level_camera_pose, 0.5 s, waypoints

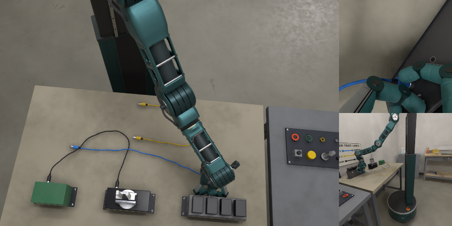R 192 1172 143, -3 93 -37, -7 -37 -93, 21, tips 0 29 104, 12 7 132, -11 7 132. Base. Camera 2020, 4 93 36, 100 -4 0
R548793286497593463493463407021t500500500i500500500m500500500 B500500500

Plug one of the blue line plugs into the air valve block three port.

R548793286497593463493463407035t500501502i505502507m494503507 B500500501
